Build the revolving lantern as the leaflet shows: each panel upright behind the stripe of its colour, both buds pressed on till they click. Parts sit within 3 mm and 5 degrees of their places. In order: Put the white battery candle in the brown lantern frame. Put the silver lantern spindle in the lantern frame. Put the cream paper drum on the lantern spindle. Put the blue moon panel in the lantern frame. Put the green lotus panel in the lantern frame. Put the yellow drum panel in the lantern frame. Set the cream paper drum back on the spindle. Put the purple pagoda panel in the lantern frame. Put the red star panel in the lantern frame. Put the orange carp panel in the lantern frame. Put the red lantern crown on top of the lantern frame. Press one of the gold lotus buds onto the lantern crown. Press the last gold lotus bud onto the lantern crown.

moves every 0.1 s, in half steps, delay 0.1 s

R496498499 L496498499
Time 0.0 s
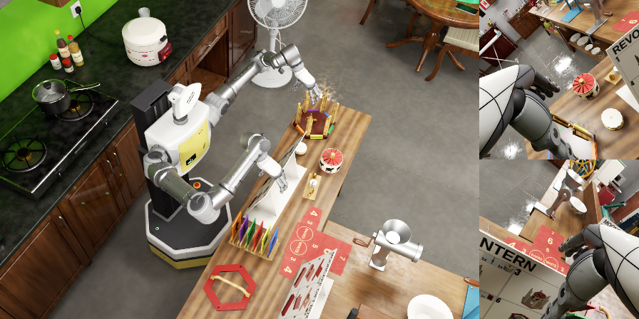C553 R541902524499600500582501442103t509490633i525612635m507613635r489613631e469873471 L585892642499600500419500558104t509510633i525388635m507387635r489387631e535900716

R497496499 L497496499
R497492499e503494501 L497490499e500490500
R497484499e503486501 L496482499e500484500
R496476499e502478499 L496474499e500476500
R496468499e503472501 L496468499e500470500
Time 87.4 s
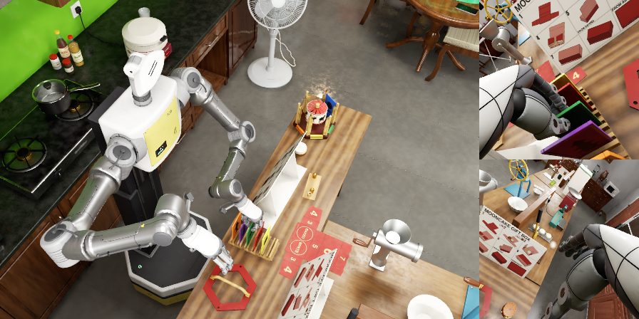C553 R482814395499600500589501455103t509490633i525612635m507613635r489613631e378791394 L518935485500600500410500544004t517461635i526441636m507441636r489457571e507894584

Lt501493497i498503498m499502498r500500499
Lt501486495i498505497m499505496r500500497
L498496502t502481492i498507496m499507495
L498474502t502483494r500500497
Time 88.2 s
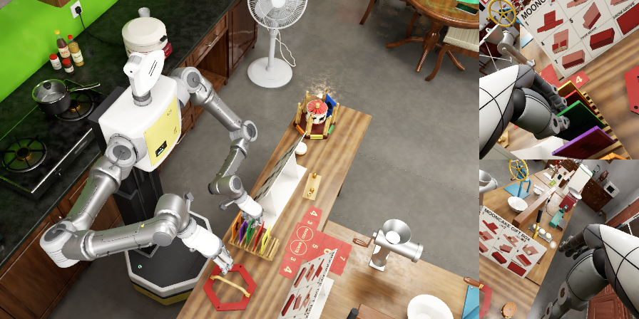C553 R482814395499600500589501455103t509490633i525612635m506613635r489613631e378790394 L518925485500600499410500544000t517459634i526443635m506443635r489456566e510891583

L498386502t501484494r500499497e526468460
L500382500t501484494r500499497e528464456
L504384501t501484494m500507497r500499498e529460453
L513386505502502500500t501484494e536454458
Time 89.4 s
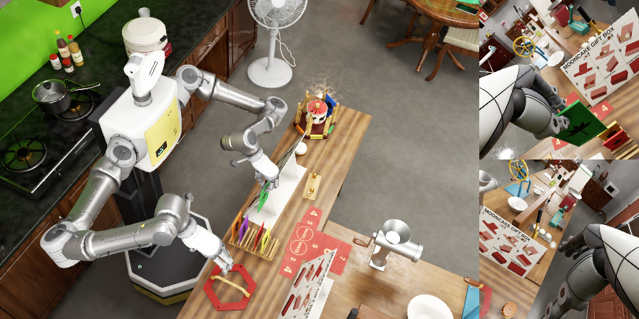C553 R482814395499600500589501455103t509490633i525612635m506613635r489613631e378791394 L532861489501600499416501554000t517459634i525443635m507443635r489453560e541846580

L606532538498526498500t500484494e496508593
L605538536496526499500t499484494e489522578
L605540534496524499500t499484494e487520566
L605540534498524498500t499484494
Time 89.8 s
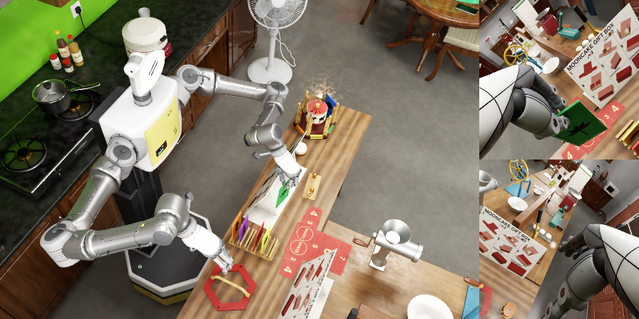C553 R482813395499600500589501455103t509490633i525612635m507613635r489613631e378791394 L553867495501600499427501569000t517459634i525443635m507443635r489453560e541845598

L607538533497524496500t499484494
L605538536495524497500t499484494
L604538538495524497500t499484494
L597536535495524497500t499484494
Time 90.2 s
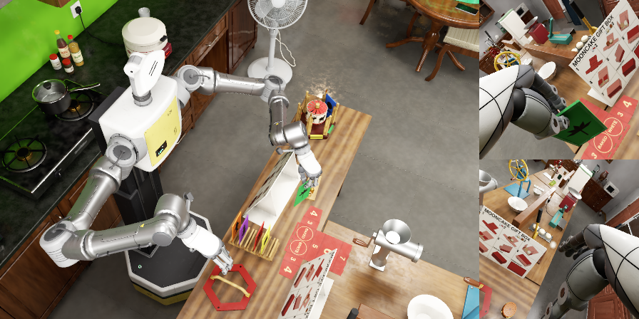C553 R481814395499600500589501455103t509490633i525612635m507613635r489613631e378790394 L575875501501600497440503580000t517459634i525443635m507443635r489453560e540845608

L584532530497520496500t499484494
L549520519t499484494
L518508509500504498500t498484494
Lt498484494
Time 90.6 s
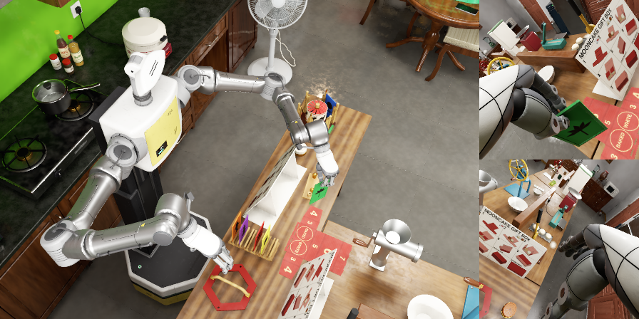C553 R482814395499600500589501455103t509490633i525612635m506613635r489613631e378790394 L592881506501600496452504587000t517459634i525443635m507443635r489453560e540843610

Lt498484494
Lt498484494
Lt498485494
L498502502t498485495
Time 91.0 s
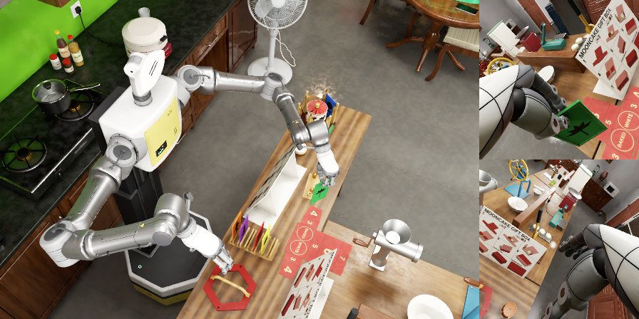C553 R481813395499600500589501455103t509490633i525612635m506613635r489613631e378790394 L592881506502600496452505588000t517459634i525443635m507443635r489453560e540843610

L498502502t498484495
Lt498484495
Lt498484494
Lt497484494
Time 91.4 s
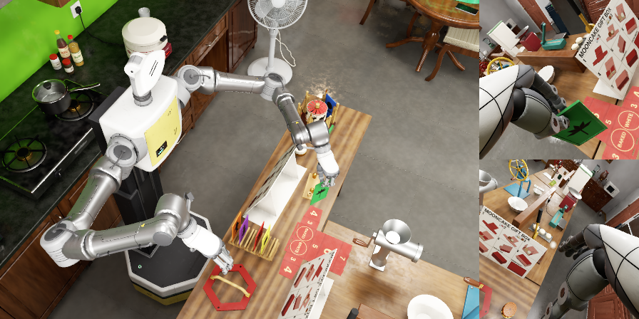C553 R482814395499600500589501455103t509490633i525612635m507613635r489613631e378790394 L592881506502600496452505588000t517459634i525443635m507443635r489453560e540844610

Lt497484494
Lt497485494 B501502503
Lt497485494 B505510513
Lt497485494 B511522527
Lt497484494 B516534542
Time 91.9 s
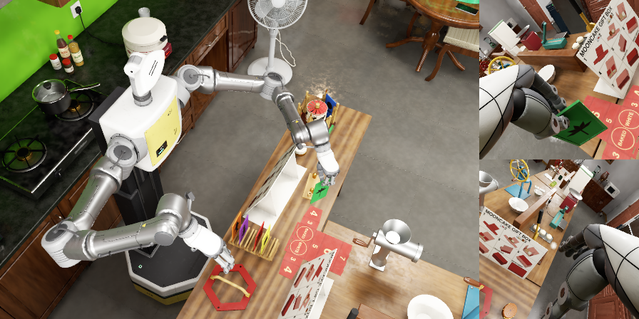C553 R484814396500600500590500456103t509490633i525612635m506613635r489613631e381790395 L593881509502600496451504587000t517459634i525443635m507443635r489453560e540844613

Lt497484495 B521544554
Lt497485495 B524552564
Lt497484494 B526558570
Lt496484494 B527561574
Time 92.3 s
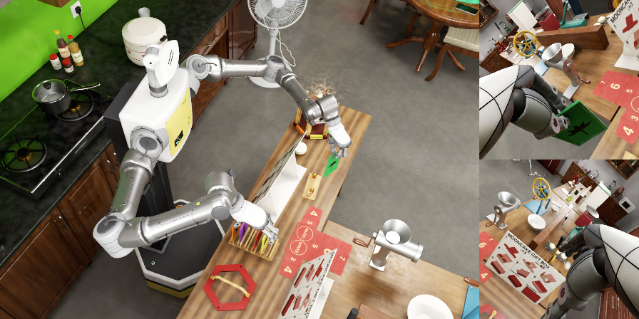C553 R522814423499600500595501470103t509490633i525612635m506613635r489613631e420791405 L612882550502600496439504579000t517459634i525443635m507443635r489453560e544844644

Lt496485494i499508497 B527560574
L490494499t496485494 B525557572
Lt496485494i498508497 B523553566
Lt496485494 B521546556
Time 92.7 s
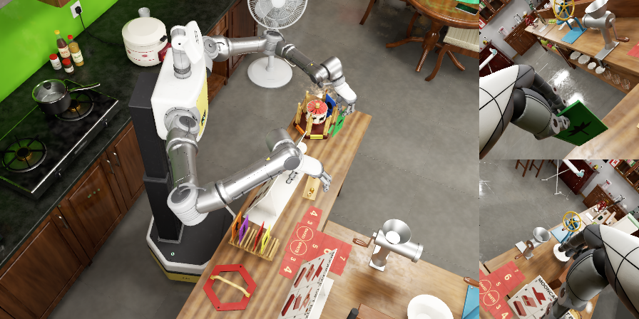C553 R565814468499600499600501491103t509490633i525612635m506613635r489613631e468790429 L627881613503600497423505564000t517459634i526443635m507443635r489453560e540844690

Lt496485495i498507497 B517536545
Lt496485495 B512524531
Lt496485495 B506512516
Lt496484494
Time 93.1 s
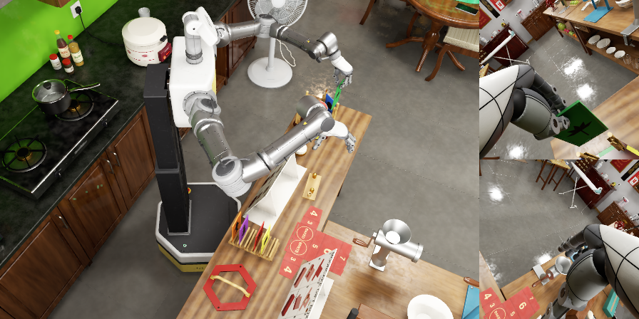C553 R588813504499600499600501504103t509490633i525612635m507613635r489613631e497790450 L630882654504600496416505553000t517459634i526443635m507443635r489453560e533844718

Lt496484494
Lt496485494
Lt495485494
Lt495485495
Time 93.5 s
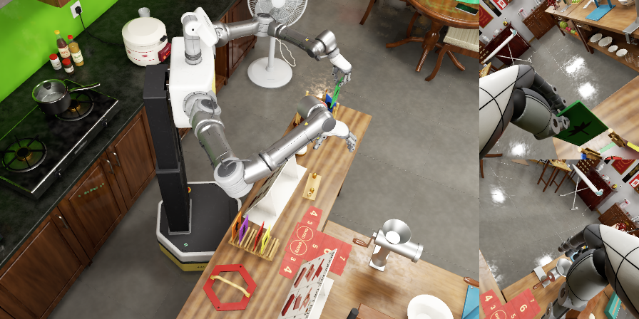C553 R588813502499600500600501505103t509490633i525612635m506613635r489613631e498790451 L629881654504600497415505553000t517459634i526443635m507443635r489453560e533844719

Lt495485495
Lt495485495
Lt495485494
Lt495485494
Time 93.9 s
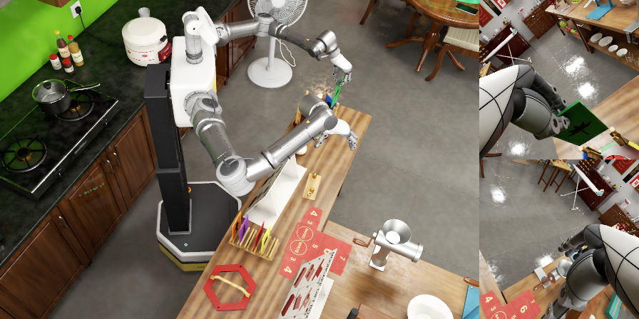C553 R589813504499600499600501505103t509490633i525612635m506613635r489613631e499790451 L630882655504600497415505553000t517459634i526443635m507443635r489453560e533844719

Lt495485494
L497504501t495485495m499508496
L494522504503498497500t495485495
L492538506504498495500t495485495
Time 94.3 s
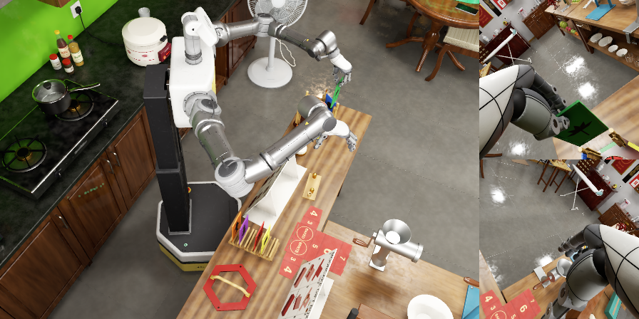C553 R588814503499600500600501505103t509490633i525612635m506613635r489613631e499790451 L629881654504600497415505553000t517459634i526443635m507443635r489453560e533844719

L491546503t495484494m500507496
L493540502501500496500t495484494
L496524501t495485494
L497508501t495485494
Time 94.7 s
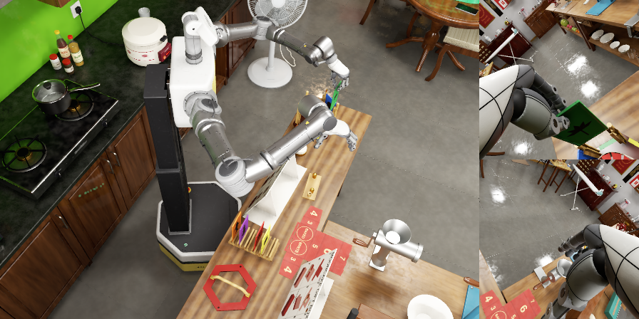C553 R589813503499600499600501505103t509490633i525612635m506613635r489613631e499790451 L628890655506600499415506552000t517459634i526443635m507444635r489453560e531849719

Lt494485494
Lt495485495
Lt495485495
Lt495485495
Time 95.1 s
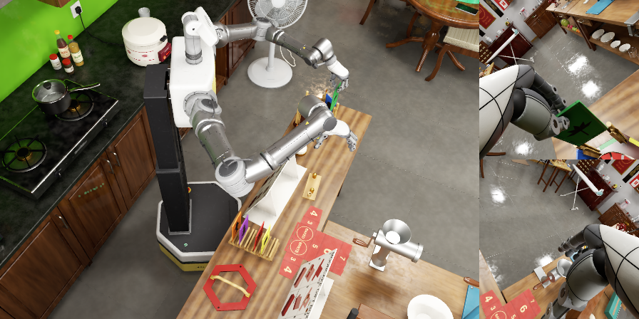C553 R589814503499600499600501505103t509490633i525612635m506613635r489613631e499790451 L628891655507600500415506552000t517459634i526443635m507444635r489453560e530850719

L497496503t495484495
L497494503t495484494
L497496503t495485494
Lt494485494
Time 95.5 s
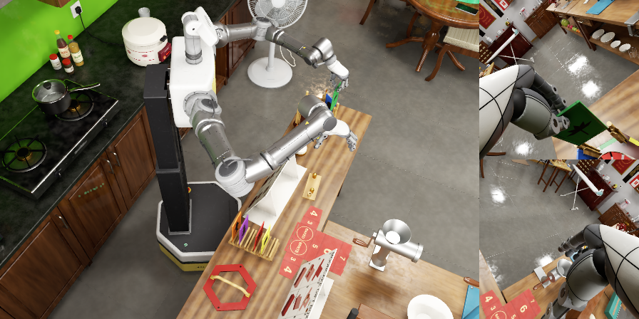C553 R589814503499600499600501505103t509490633i525612635m506613635r489613631e499790451 L628891655507600500415506552000t517459634i526443635m507443635r489453560e530850719

Lt494485494
Lt495485495
L499500504499498502500t495485495
L501506504t495485495
L503510505499498502500t495485494
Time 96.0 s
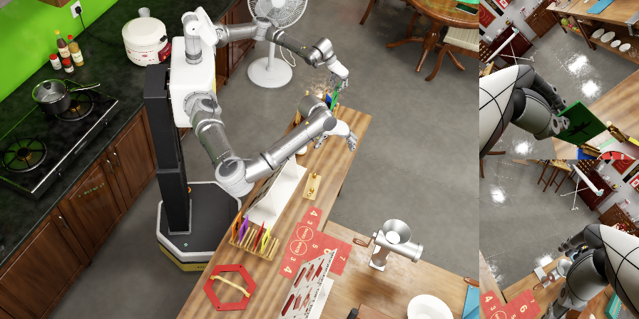C553 R589814503499600499600501505103t509490633i525612635m506613635r489613631e499790451 L628891656506600499414506551000t517459634i526443635m507444635r489453560e530850719

L501510503t495485494
L499510502t495485494
L496510501t495485495
L496510501t495485495
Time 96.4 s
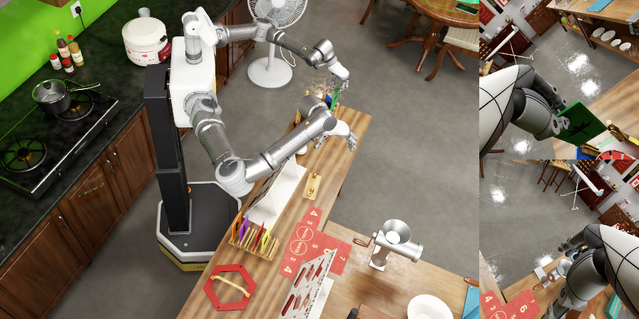C553 R589814503499600499600501505103t509490633i525612635m506613635r489613631e499790451 L629894656505600499414505551000t517459634i526443635m507444635r489453560e531851718

L500508500t495485495
L503510499t495485495
L503510499t495485495
L502510501t495484494
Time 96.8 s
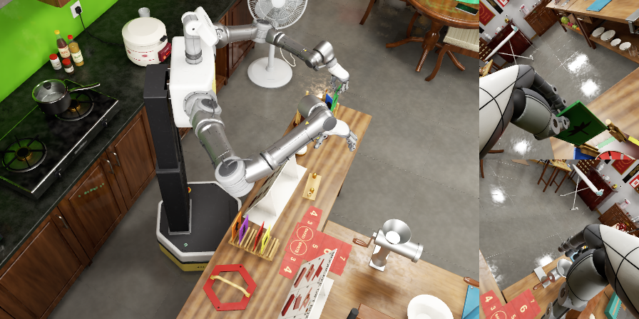C553 R589813503499600499600501505103t509490633i525612635m506613635r489613631e499790451 L630896656505600499414505551000t517459634i526443635m507444635r489453560e531852717

L502508501t495484494
L500508500t495485494
L497510501t494485494
L497510501t494485494
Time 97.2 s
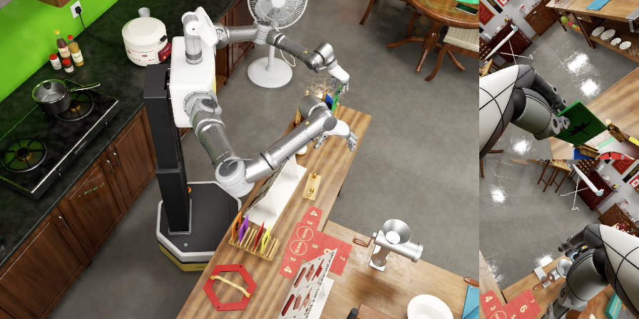C553 R589814503499600499600501505103t509490633i525612635m506613635r489613631e499790451 L630899655505600499414505551000t517459634i526443635m507444635r489453560e531853716

L497510501t495485495
L497510501t495485495
L497508501t495485495
Lt495484495
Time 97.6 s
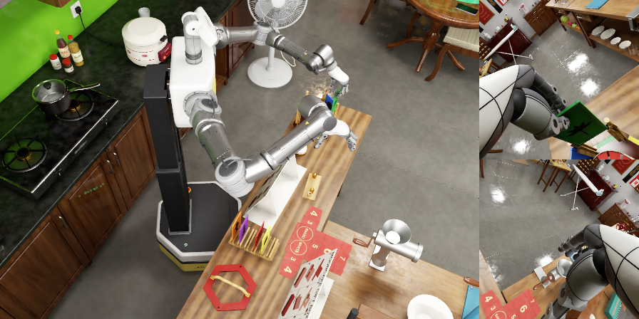C553 R589814503499600499600501505103t509490633i525612635m506613635r489613631e499790451 L630901655505600499414505551000t517459634i526443635m507444635r489453560e531854716

Lt495484495
Lt495485494
Lt494485494
L497510503t494485494
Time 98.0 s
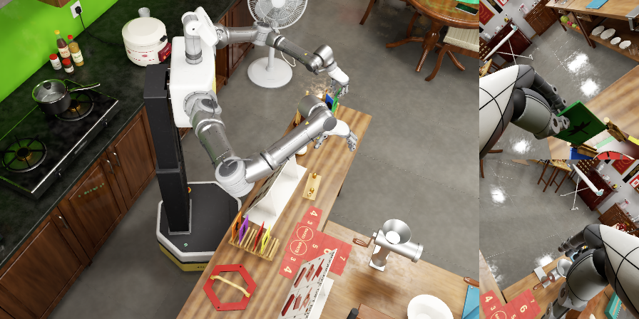C553 R589814503499600499600501505103t509490633i525612635m506613635r489613631e499790451 L630901655505600499414505551000t517459634i526443635m507443635r489453560e531855716

L499538504499502502500t494485494
L499568504497504503500t494485495
L499588502t494485495
L497596501t495485495
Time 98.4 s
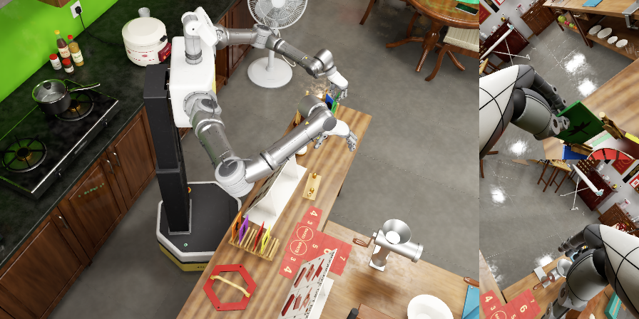C553 R589814503499600499600501505103t509490633i525612635m506613635r489613631e499790451 L631911656504600498415504552000t517459634i526443635m507444635r489453560e530857714

L497588501t495484494
L496572501t494484494
L496554501t494484494
L495538503t494485494
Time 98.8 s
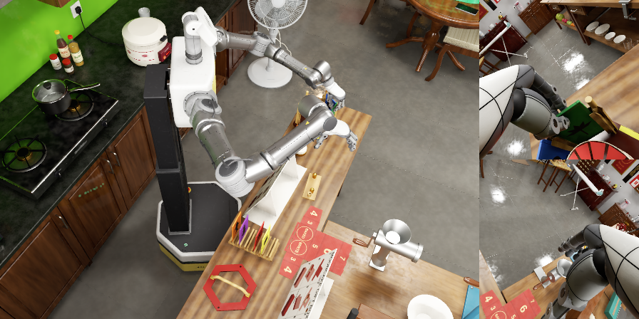C553 R589814503499600499600501505103t509490633i525612635m506613635r489613631e499790451 L631929655504600498415504552000t517459634i526443635m507444635r489453560e529866709

L497516503t494485494
Lt494485495
L497500503t494485495
Lt494485495
Lt496491497i499504498m500504498
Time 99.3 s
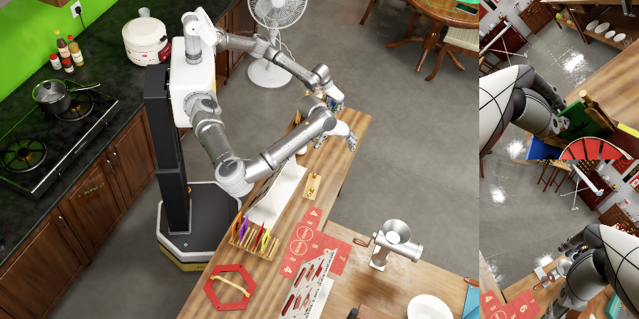C553 R589814503499600500600501505103t509490633i525612635m506613635r489613631e499790451 L630932655504600498415505552000t517460634i526443635m507443635r489453560e528868707

Lt499498500i500501500m500501500
Lt500501500i500499500m500499500
hold
Lt500501499i500499499m500499499
Li500499500
Lt499504500i500496500m500496500
Lt499505500i500494500m500493500r500502504
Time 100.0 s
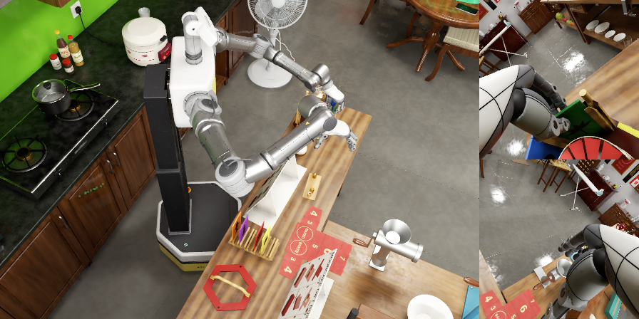C553 R589814503499600500600501505103t509490633i525612635m506613635r489613631e499790451 L630932656504600498415504552004t517461634i526441635m507441634r489453560e528868707

Lt499503500i499495500r500501505
Lm500497500r500501506
L497490501t500499501m500499501r500501506
L497472501
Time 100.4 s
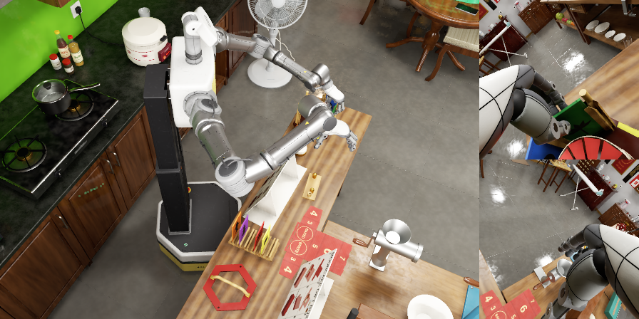C553 R589814503499600499600501505103t509490633i525612635m506613635r489613631e499790451 L630932656504600498415504552014t516465634i526435635m507435634r489454565e528868707

L496448501t500499500r500501504e510472514
L492426498500498500500r500501502
L485414487499494502500
L474416462499490502500
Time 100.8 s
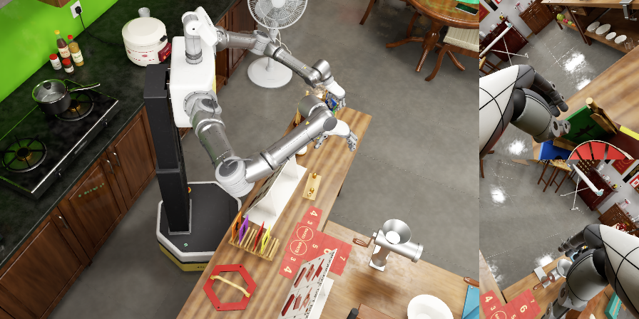C553 R589814503499600500600501505103t509490633i525612635m506613635r489613631e499790451 L630923655504600498415505552014t516464634i525435635m507434635r489456571e529864711

L464424442499484502500
L456438423499480502500
L454450416501478503500
L454456414501478503500
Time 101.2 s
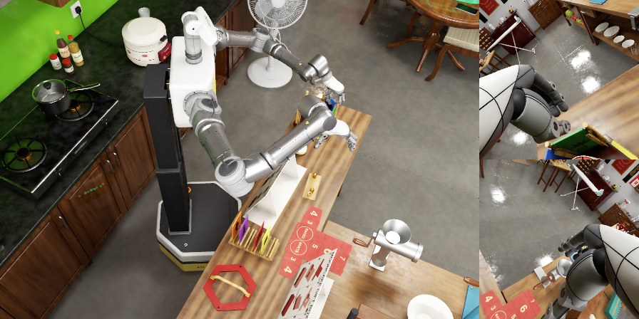C553 R589813503499600499600501505103t509490633i525612635m506613635r489613631e499790451 L624908645504600498409504542014t516464634i525435635m507434635r489456571e529863711

L456458414499478502500
L456460414499476504500
L456462416501478504500
L458464421501480503500e535504438
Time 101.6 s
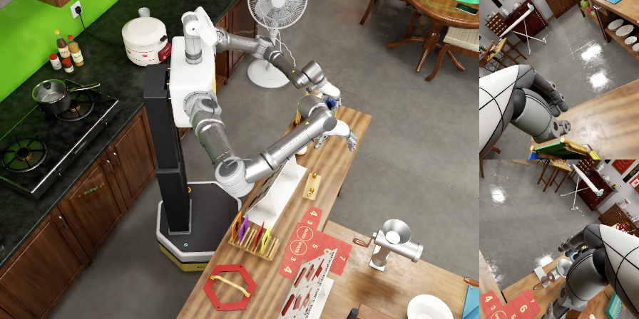C553 R589814503499600499600501505103t509490633i525612635m506613635r489613631e499790451 L615899627502600499404503526014t516464634i525435635m507434635r489456571e533867702

L466470436502484501500
L481482467
L492494491499498502500
hold
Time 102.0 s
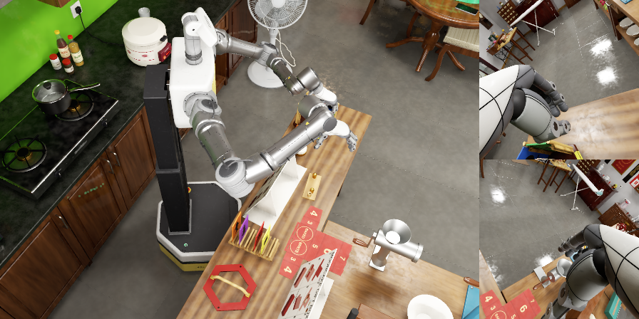C553 R589814503499600500600501505103t509490633i525612635m506613635r489613631e499791451 L609893614502600500401502516014t516464634i525435635m507434635r489456571e538868692

hold
hold
hold
L498498499
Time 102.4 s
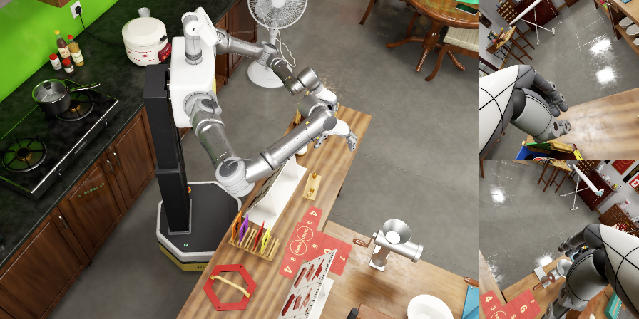C553 R589813503499600499600501505103t509490633i525612635m506613635r489613631e499791451 L609893614501600499401501515014t516464634i525435635m507434635r489456571e538868692

hold
hold
hold
B499499498
B496494489
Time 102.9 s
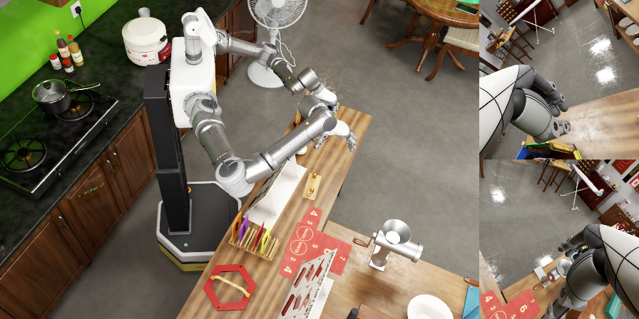C553 R589814503499600500600501505103t509490633i525612635m506613635r489613631e499791451 L609893614501600499401501515014t516464634i525435635m507434635r489456571e538868692

B490485475
B484476461
B478469448
B474463437
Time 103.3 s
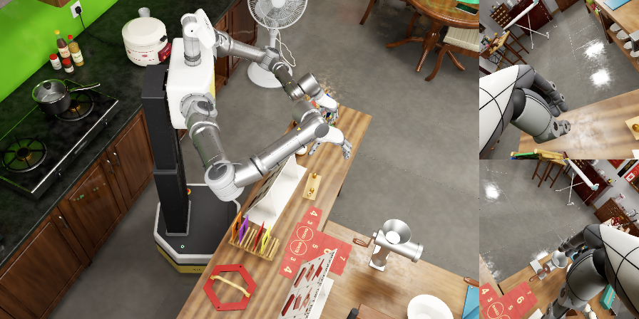C553 R580813491499600499600501498103t509490633i525612635m507613635r489613631e485790442 L607894599501600498402501522014t516464634i525435635m507434635r489456571e541868680

B470459429
B468457425
L499500506 B467456424
B469458427
